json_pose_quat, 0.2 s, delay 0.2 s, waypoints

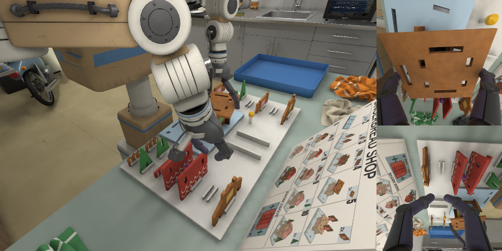R 474 -177 192, -1 34 -94, -100 0 1, 18, tips 0 -18 146, 0 17 146. L 318 82 139, 5 -17 -98, 97 25 0, 126, tips 0 84 140, 0 -84 140. Base. Camera 654 -454 528, -52 60 -61, 78 62 -7
{"right": {"position": [0.474, -0.177, 0.192], "rotation": [0.119, -0.696, 0.697, 0.124], "gripper": 0.018, "thumb": [0.000, -0.018, 0.146], "index": [0.000, 0.017, 0.146]}, "left": {"position": [0.318, 0.082, 0.139], "rotation": [0.071, 0.609, 0.788, -0.054], "gripper": 0.126, "thumb": [0.000, 0.084, 0.140], "index": [0.000, -0.084, 0.140]}, "base": [0.000, 0.000, 0.000]}

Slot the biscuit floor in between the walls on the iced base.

{"right": {"rotation": [0.118, -0.695, 0.698, 0.125], "gripper": 0.019, "thumb": [0.000, -0.017, 0.146], "index": [0.000, 0.018, 0.146]}, "left": {"position": [0.291, 0.082, 0.134], "rotation": [0.063, 0.690, 0.718, -0.065], "thumb": [0.000, 0.061, 0.148], "index": [0.000, -0.047, 0.150]}, "base": [0.000, -0.001, 0.000]}
